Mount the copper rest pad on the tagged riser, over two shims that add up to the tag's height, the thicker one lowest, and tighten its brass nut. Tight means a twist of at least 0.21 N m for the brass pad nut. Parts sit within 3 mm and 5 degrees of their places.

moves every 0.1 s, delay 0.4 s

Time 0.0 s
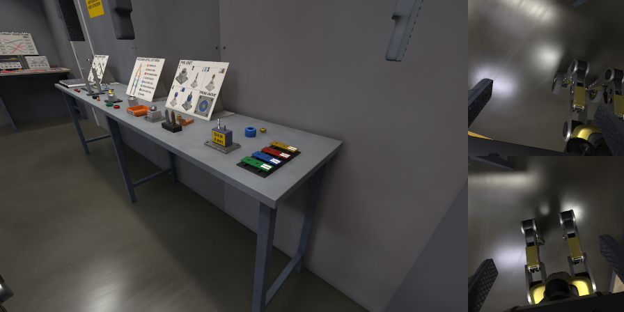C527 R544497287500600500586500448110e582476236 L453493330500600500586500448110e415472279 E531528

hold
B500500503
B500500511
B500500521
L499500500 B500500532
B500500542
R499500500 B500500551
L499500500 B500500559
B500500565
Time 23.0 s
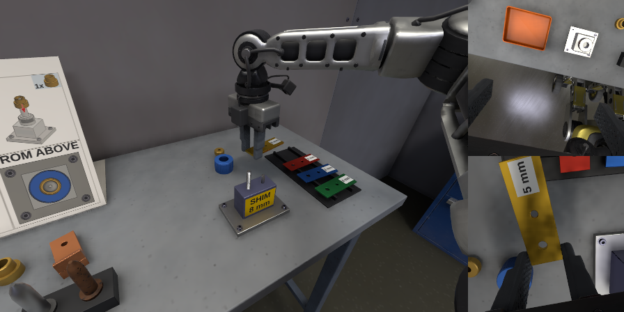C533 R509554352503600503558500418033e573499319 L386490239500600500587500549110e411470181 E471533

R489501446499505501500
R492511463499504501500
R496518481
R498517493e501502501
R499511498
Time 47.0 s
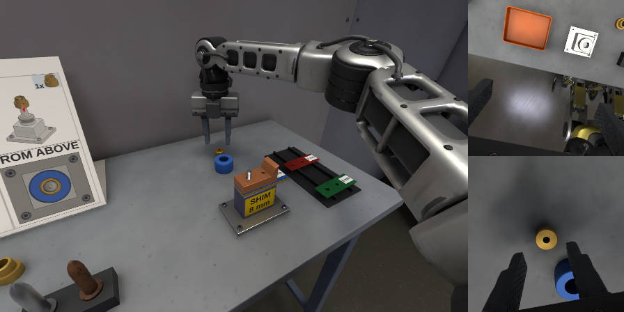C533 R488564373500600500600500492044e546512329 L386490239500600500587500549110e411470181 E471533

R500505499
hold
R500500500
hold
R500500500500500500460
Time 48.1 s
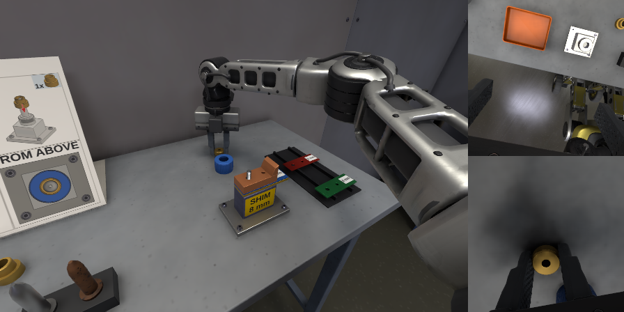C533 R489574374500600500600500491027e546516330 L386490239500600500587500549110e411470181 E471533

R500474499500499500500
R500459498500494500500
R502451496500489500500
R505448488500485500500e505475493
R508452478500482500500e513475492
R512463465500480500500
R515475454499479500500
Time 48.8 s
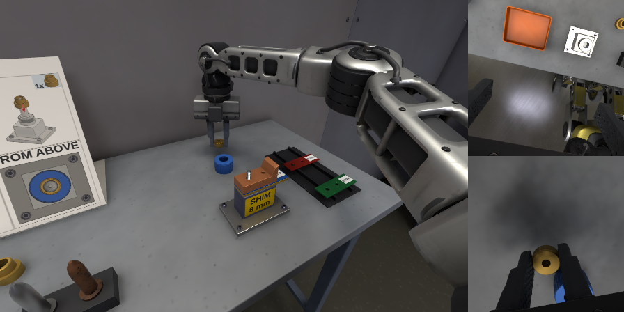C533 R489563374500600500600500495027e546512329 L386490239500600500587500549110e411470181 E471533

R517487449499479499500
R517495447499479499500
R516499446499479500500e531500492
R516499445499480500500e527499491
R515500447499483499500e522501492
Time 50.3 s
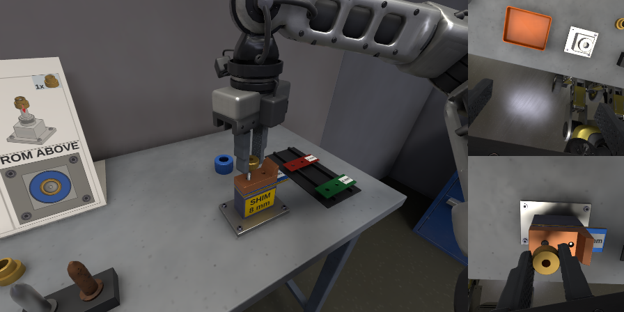C533 R506546321500600500571500570027e576505320 L386491239500600500587500549110e411470181 E471533

R500502500
R500504500
R500504501
R499504501
R500504500
R500503500
hold
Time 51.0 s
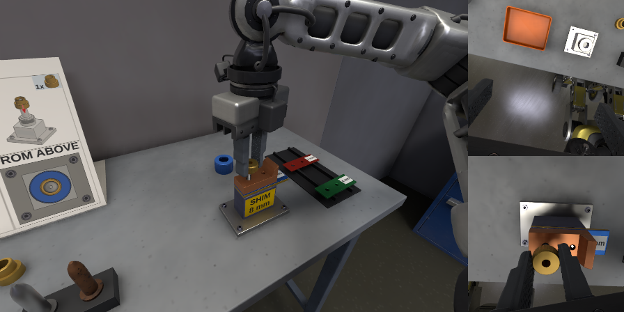C533 R506548321500600500571500570027e577505321 L386491239500600500587500549110e411470181 E471533

hold
hold
R500502499
R500504499
R500504500
R500504500499504500500
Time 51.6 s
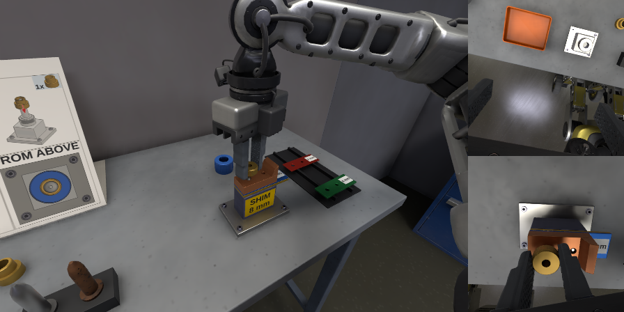C533 R505549321500600500571500570027e577506321 L386491239500600500587500549110e411470181 E471533

R500503500499524499500
R500503500499545499500e500493497
R500503500500555500500e501491496
R500503500500557500500e501493496
R500503500500557500500e500494497
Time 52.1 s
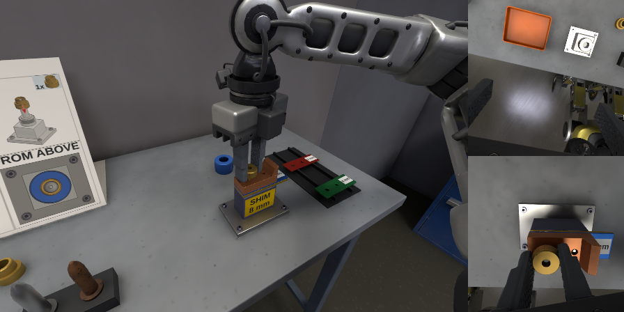C533 R505550321500600500581500559027e576506321 L386491239500600500587500549110e411470181 E471533

R500503500500557499500e500494497
R500503500500557499500e500493496
R499503500500557499500e500493496
R499503500500557500500e500492497
R499503500500558500500e500492497
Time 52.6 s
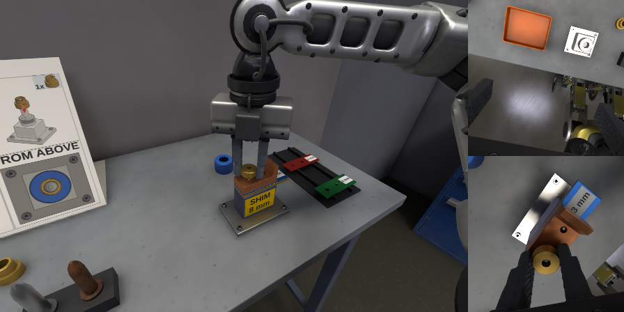C533 R506550321500600500591500459027e577502319 L386491239500600500587500549110e411470181 E471533

R499502500500558500500e499492496
R499502500500557500500e499492495
R499502500500557500500e498491495
R499502500500557499500e498491495
R499502501500557499500e498490495
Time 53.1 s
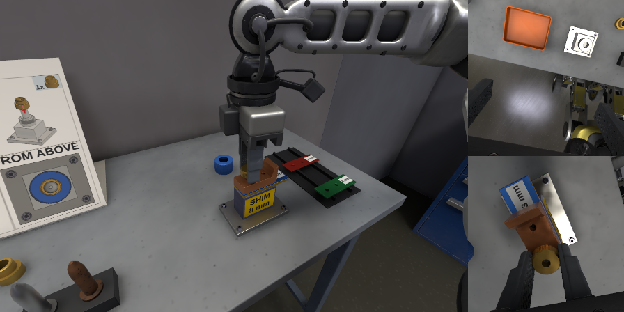C533 R506550321500600499508499400027e577498317 L386491239500600500587500549110e411470181 E471533

R499502501500557500500e499490495
R499502501501558500500e499489494
R499502501501558499500e498492495
R499502501500557499500e499498499
R500502501500557499500e499499500
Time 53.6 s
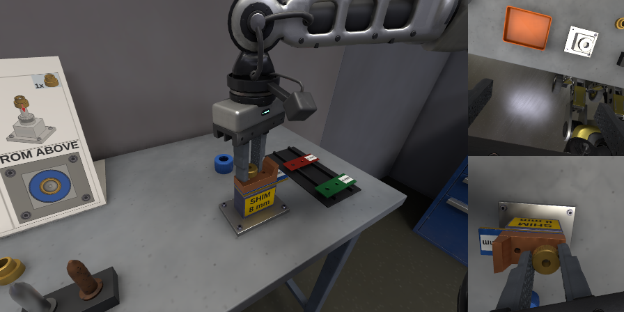C533 R505550321500600499417500444026e577492314 L386491239500600500587500549110e411470181 E471533

R500502501500557499500e500500501
R500502501501557499500e499498499
R500502501500558499500e499500500
R500502501500554499500e499499500
R500502500500534500500
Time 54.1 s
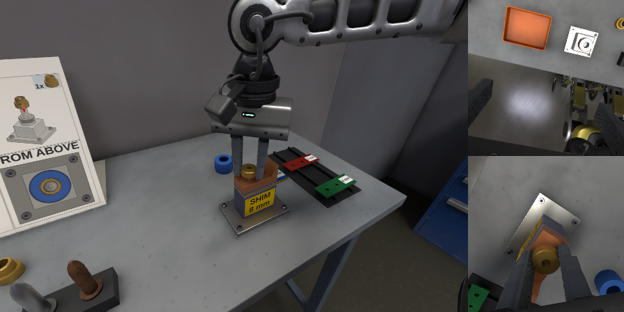C533 R505550321500600499411500546026e577491312 L386491239500600500587500549110e411470181 E471533

hold
hold
hold
R500502501500498500515
R500502501500491500509
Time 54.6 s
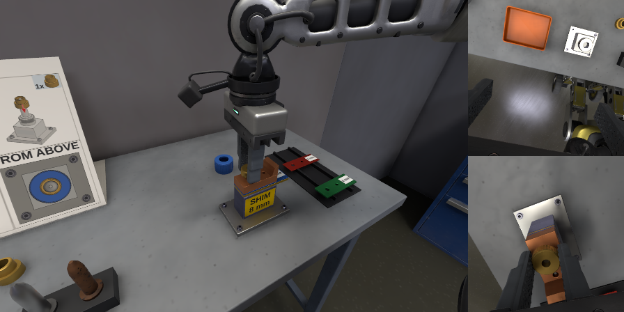C533 R505550321500600500464500593026e577490312 L386491239500600500587500549110e411470181 E471533

R500502500500472500500
R500500500500453500500
R500500500500444500500e501509506
R500500500500442500500e501508505
R501500500500442500500e501509505
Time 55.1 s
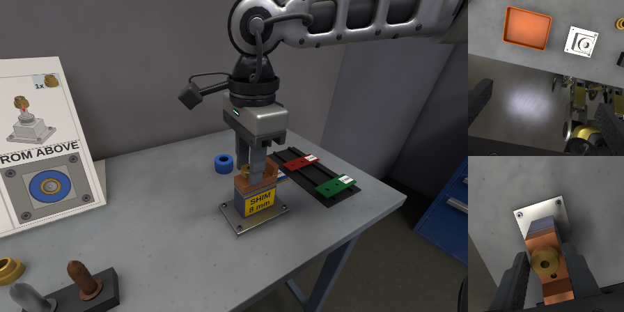C533 R505551321500600500446500584035e577491313 L386490239500600500587500549110e411470181 E471533

R500500500500442500500e501510505
R500500500500442500500e500509505
R499500500499442500500e500509505
R500500500499442500500e500508505
R500500500500442501500e501508504
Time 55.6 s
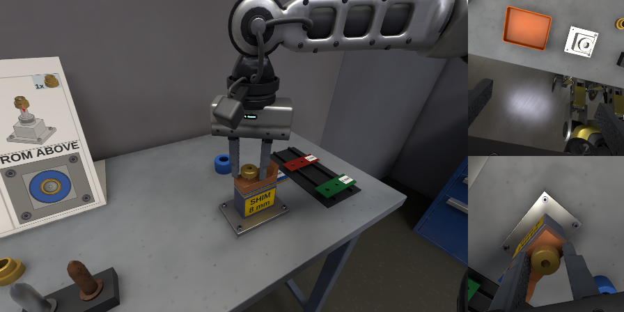C533 R505551321501600500400501493035e577496316 L386490239500600500587500549110e411470181 E471533

R500500500500442501500e501508504
R500501500500442500500e499508504
R500500501500442500500e499508504
R500500500500442500500e499508503
R500500500499442500500e499507503
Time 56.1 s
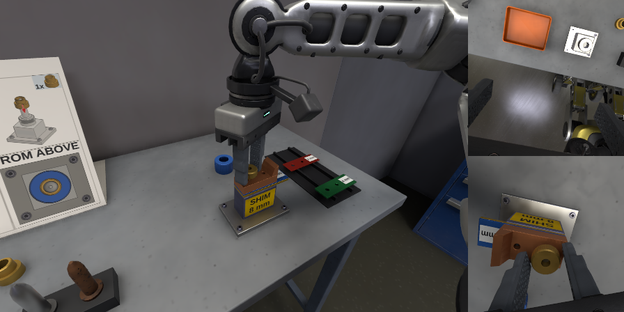C533 R505551321500600500461500408035e577501318 L386491239500600500587500549110e411470181 E471533

R500501500499442500500e499507504
R500501500500442501500e499507504
R500501500500442501500e499507503
R500500500500442500500e498507502
R500500500500442500500e498506503
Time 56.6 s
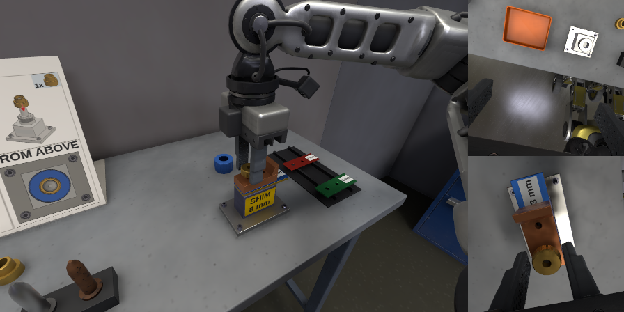C533 R505551321501600499564499423035e577505320 L386490239500600500587500549110e411470181 E471533

R500499500500442500500e498506503
R500500500500442500500e499506502
R500501500499442500500e498507502
R500500500499446500500e498505503
R500500500500466500500
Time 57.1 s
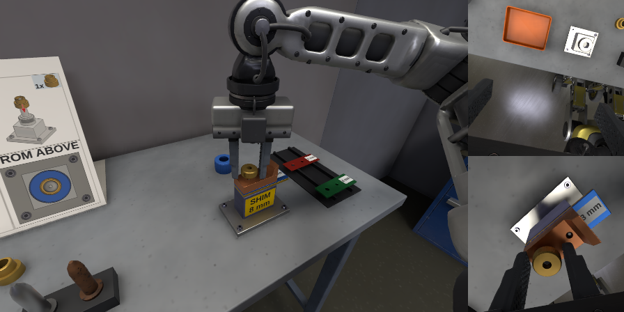C533 R505551321500600500597500522035e576509322 L386491239500600500587500549110e411470181 E471533

hold
hold
hold
R500500500500505500464
R500500500500513500500
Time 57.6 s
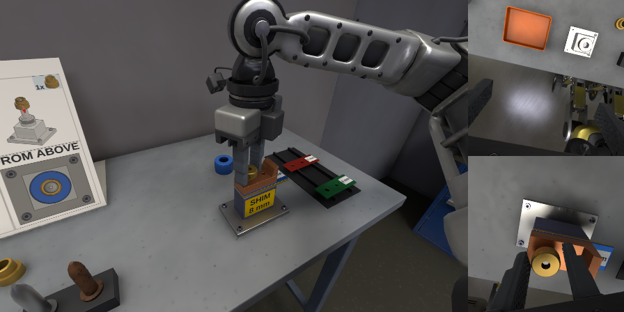C533 R505551321500600499557500582035e576511323 L386491239500600500587500549110e411470181 E471533

R500500501500531500500
R500500501500548500500
R500500500500556500500e501492497
R500499500500558499500e501490496
R500499500500558499500e500492497
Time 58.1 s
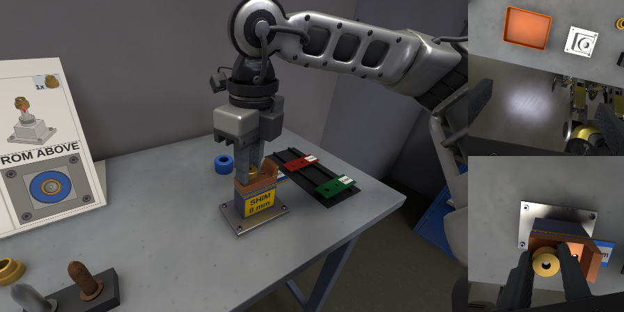C533 R505551321500600499575500566026e576511323 L386491239500600500587500549110e411470181 E471533

R499499499500557499500e500493497
R499499500501557499500e500492497
R499499500500558499500e500493497
R499499500500558500500e500493497
R499499500500558500500e500492497
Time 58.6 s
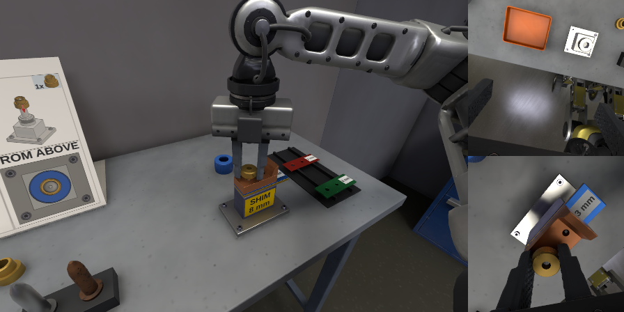C533 R505551321500600499594500466026e577507321 L386490239500600500587500549110e411470181 E471533

R499499500500558500500e499492497
R499499500500557499500e499492497
R498499501500557499500e499492497
R499499501500558500500e499492497
R499499501501558500500e500491496
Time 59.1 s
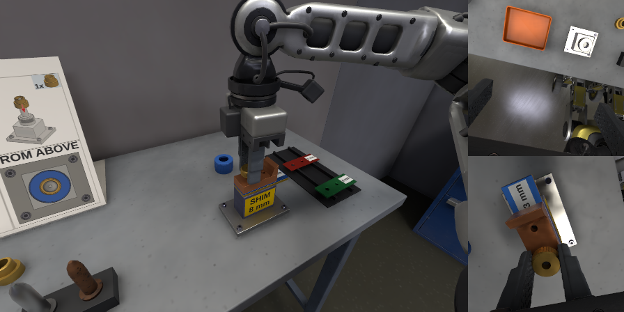C533 R506551321500600499513499401026e577503319 L386490239500600500587500549110e411470181 E471533

R499499501501558499500e499491496
R499499502501558500500e499491496
R499499502501558500500e499490495
R499499502501557499500e498490495
R499499502501557499500e498490495
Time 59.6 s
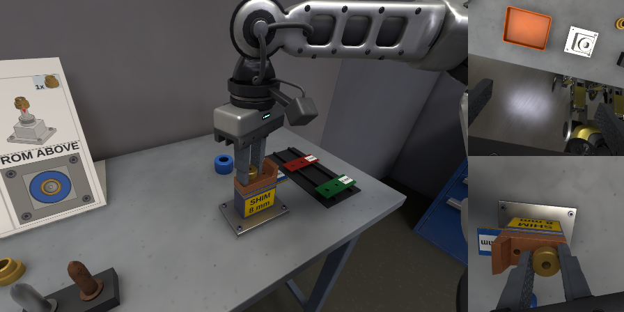C533 R506551320500600499418500442026e577499317 L386491239500600500587500549110e411470181 E471533

R499499502501558499500e498489494
R500499502501558499500e498489494
R500499502500558499500e498489494
R500499501500554499500e497488494
R500499501500533499500
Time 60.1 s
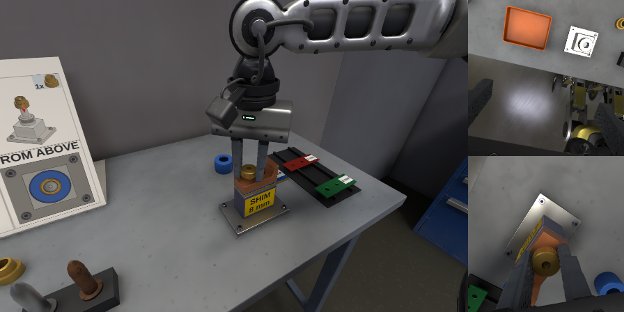C533 R505551320500600499411500546026e577494315 L386490239500600500587500549110e411470181 E471533

R500499501500512499500
hold
hold
R501499501500496499515
R501499501500490499510
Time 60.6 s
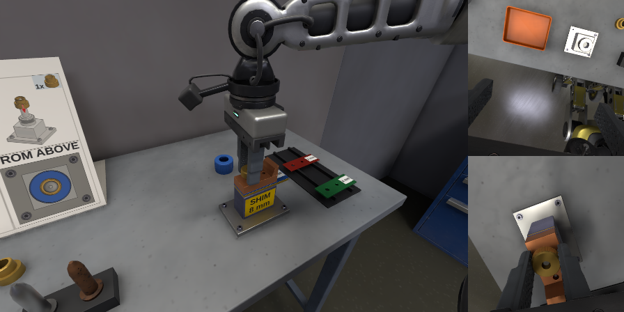C533 R505551321500600499465500594026e577490312 L386491239500600500587500549110e411470181 E471533

R500499500500471500500
R500500500500452500500
R500501500500444500500
R500500500500442500500e500509505
R500500500499442500500e500507504
